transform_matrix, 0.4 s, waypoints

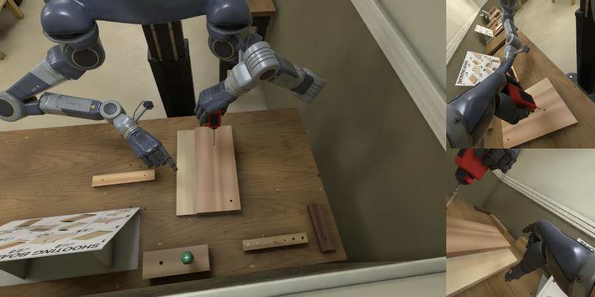R 362 -18 121, 49 42 -77, 58 50 64, 71, tips 16 -12 123, 15 105 124, 6 43 74, -10 40 66, -21 39 59. L 257 145 235, -2 0 -100, 0 100 0, 35, tips 15 -20 124, 20 -70 125, 4 -71 125, -12 -69 121, -27 -85 110. Base. Camera 683 111 819, -45 8 -89, 12 99 2
right matrix: -0.648 0.585 0.488 0.362 0.762 0.497 0.416 -0.018 0.001 0.641 -0.767 0.121; gripper: 0.071; thumb: 0.016 -0.012 0.123; index: 0.015 0.105 0.124; middle: 0.006 0.043 0.074; ring: -0.010 0.040 0.066; little: -0.021 0.039 0.059
left matrix: -1.000 0.004 -0.018 0.257 0.004 1.000 0.002 0.145 0.018 0.002 -1.000 0.235; gripper: 0.035; thumb: 0.015 -0.020 0.124; index: 0.020 -0.070 0.125; middle: 0.004 -0.071 0.125; ring: -0.012 -0.069 0.121; little: -0.027 -0.085 0.110
base: 0.000 0.000 0.000

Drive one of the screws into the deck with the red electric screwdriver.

right matrix: -0.648 0.584 0.489 0.362 0.762 0.496 0.417 -0.018 0.001 0.642 -0.766 0.122; thumb: 0.015 -0.012 0.123
left matrix: -1.000 0.004 -0.018 0.256 0.004 1.000 0.001 0.144 0.018 0.001 -1.000 0.234; gripper: 0.021; thumb: 0.019 -0.065 0.105; index: 0.020 -0.043 0.115; middle: 0.005 -0.057 0.120; ring: -0.011 -0.061 0.119
